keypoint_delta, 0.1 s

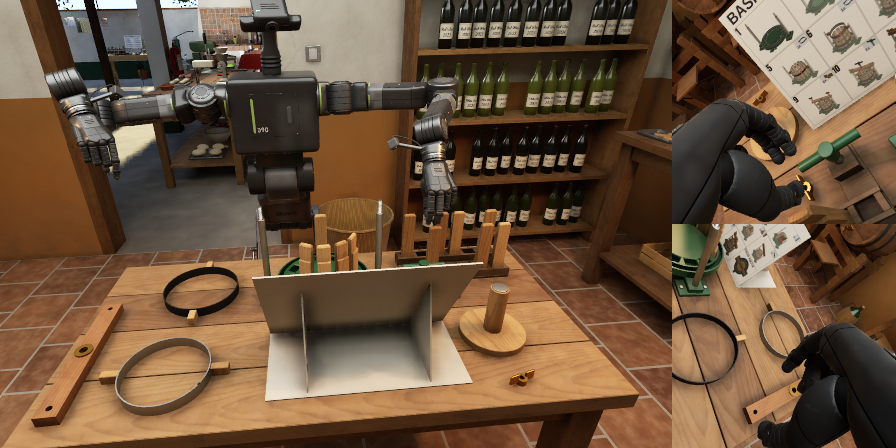R -562 318 941, 0 100 0, 71 0 -70, 35, tips 14 12 124, 15 81 125, 7 44 74, -10 40 66, -22 39 60. L 232 449 922, -1 100 0, -7 0 100, 24, tips 15 -27 124, 23 -67 125, 6 -66 126, -10 -40 66, -21 -39 60. Base. Camera 664, -1 45 89, 100 2 0

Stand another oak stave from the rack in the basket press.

R500500501504500496498500502t500500500i500500500m500500500r500499500l500500499 L525519527501500499502501508t500500500i500500500m500500500r500500499l500500500 B500500500
